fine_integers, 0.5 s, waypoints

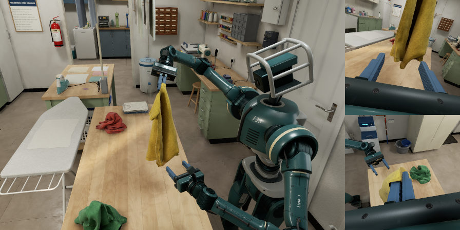R 515 -105 1418, 28 77 -57, 95 -13 28, 2. L 471 93 1140, 35 -94 -3, -94 -35 1, 70. Base. Camera 636 864 1790, -16 -88 -46, -99 17 2
51539,-10530,141817,-17517,-17559,-11721,250,47063,9328,114015,14983,-10355,14410,6961,0,0,0

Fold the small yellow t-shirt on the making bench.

51531,-10550,141819,-17540,-17652,-11656,0,47079,9325,114003,15018,-10386,14383,6961,-28,-6,7
